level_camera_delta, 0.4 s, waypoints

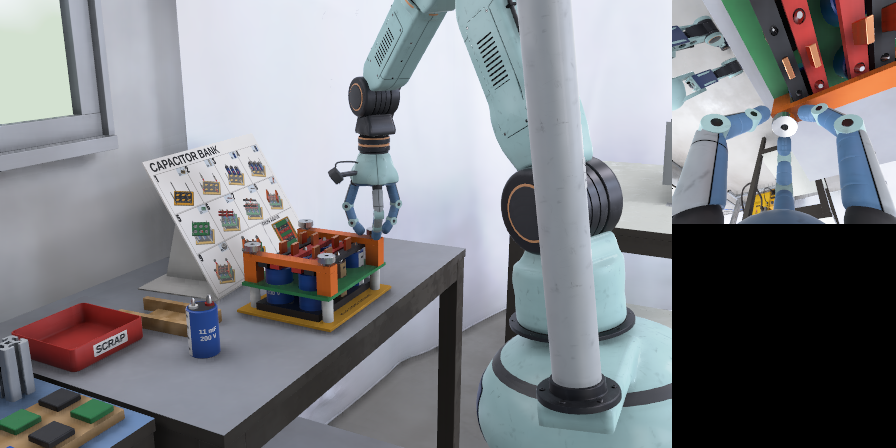R 65 361 1289, -1 100 0, -10 0 99, 38, tips 0 -27 146, 24 13 147, -23 14 146. Base. Camera 493, -1 26 97, 100 2 0

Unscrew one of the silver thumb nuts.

R500500500500611500500t500500500i500500500m500500500
